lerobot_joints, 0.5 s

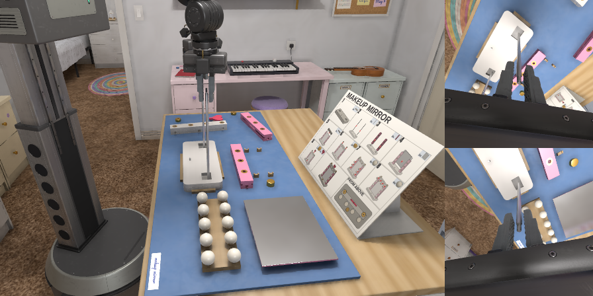R joints 103 5 -129 68 -59 26 -124, 612 -135 1107, 0 0 -100, 99 16 0, 17. L joints 100 5 -113 85 -69 12 127, 529 59 1108, 1 0 -100, 69 72 0, 17. Torso joints 921. Base. Camera 879 -897 1386, -24 84 -48, 96 28 0
{"right_j1.pos": 102.7, "right_j2.pos": 4.9, "right_j3.pos": -129.0, "right_j4.pos": 67.8, "right_j5.pos": -58.8, "right_j6.pos": 26.2, "right_j7.pos": -123.6, "right_grip.pos": 15, "left_j1.pos": 99.8, "left_j2.pos": 4.6, "left_j3.pos": -113.0, "left_j4.pos": 84.6, "left_j5.pos": -68.7, "left_j6.pos": 12.2, "left_j7.pos": 126.6, "left_grip.pos": 15, "t1.pos": 921.0, "forward.pos": 0.0, "left.pos": 0.0, "turn_left.pos": 0.0}

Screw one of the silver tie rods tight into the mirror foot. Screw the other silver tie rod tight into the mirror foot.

{"right_j1.pos": 104.6, "right_j2.pos": 3.6, "right_j3.pos": -134.3, "right_j4.pos": 69.0, "right_j5.pos": -53.4, "right_j6.pos": 29.1, "right_j7.pos": -152.3, "right_grip.pos": 0, "left_j1.pos": 97.3, "left_j2.pos": 5.5, "left_j3.pos": -108.3, "left_j4.pos": 83.8, "left_j5.pos": -73.3, "left_j6.pos": 9.3, "left_j7.pos": 157.1, "left_grip.pos": 0, "t1.pos": 921.9, "forward.pos": 0.1, "left.pos": 0.0, "turn_left.pos": 0.0}
